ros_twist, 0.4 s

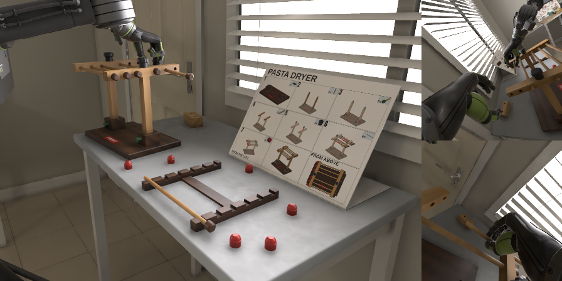R 515 99 262, 24 8 -97, 91 32 25, 6, tips 15 37 125, 21 58 125, 3 58 124, -10 40 66, -22 39 60. L 472 355 337, 24 -35 -91, -52 75 -42, 46, tips 15 -16 124, 23 -77 125, 6 -77 125, -10 -40 66, -21 -39 59. Base. Camera 257 -1054 401, 35 88 -33, 93 -37 0

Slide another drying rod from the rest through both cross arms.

right_twist: {linear: {x: -0.012, y: 0.033, z: -0.001}, angular: {x: -0.01, y: -0.02, z: 0.00}}
right_gripper: {position: 0.000}
right_thumb: {thumb_x: -0.001, thumb_y: 0.006, thumb_z: -0.004}
right_index: {index_x: 0.000, index_y: 0.000, index_z: 0.000}
right_middle: {middle_x: 0.000, middle_y: 0.000, middle_z: 0.000}
right_ring: {ring_x: 0.000, ring_y: 0.000, ring_z: 0.000}
right_little: {little_x: 0.000, little_y: 0.000, little_z: 0.000}
left_twist: {linear: {x: 0.000, y: 0.000, z: 0.000}, angular: {x: 0.00, y: 0.00, z: 0.00}}
left_gripper: {position: 0.046}
left_thumb: {thumb_x: 0.000, thumb_y: 0.000, thumb_z: 0.000}
left_index: {index_x: 0.000, index_y: 0.000, index_z: 0.000}
left_middle: {middle_x: 0.000, middle_y: 0.000, middle_z: 0.000}
left_ring: {ring_x: 0.000, ring_y: 0.000, ring_z: 0.000}
left_little: {little_x: 0.000, little_y: 0.000, little_z: 0.000}
cmd_vel: {linear: {x: 0.000, y: 0.000}, angular: {z: 0.000}}
